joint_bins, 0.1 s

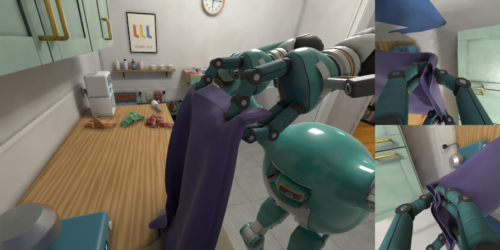R joints 163 46 -77 91 64 -101 -90, 548 -22 1345, 94 -16 -31, -27 23 -94, 0, tips 0 -11 145, 12 3 146, -12 3 146. L joints 149 65 -63 99 -114 85 48, 579 94 1353, 94 -15 -30, 26 -23 94, 0, tips 0 -6 141, 12 -22 146, -12 -21 145. Torso joints 372. Base. Camera 728 252 1433, -42 -79 -44, -89 45 3

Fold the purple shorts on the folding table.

129 131 129 125 126 131 123 0 128 128 128 128 128 128 128 128 128 131 122 127 119 124 126 123 0 128 128 128 128 128 128 128 128 128 128 128 128 128
